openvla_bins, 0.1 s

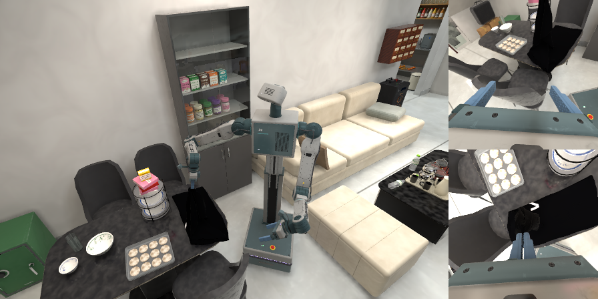R -210 245 1504, -10 91 41, -13 -42 90, 3. L 221 449 1224, -75 39 54, 47 -25 84, 110. Camera 2162, -8 -83 -55

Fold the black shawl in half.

128 128 128 128 128 128 5 128 128 128 128 128 128 255
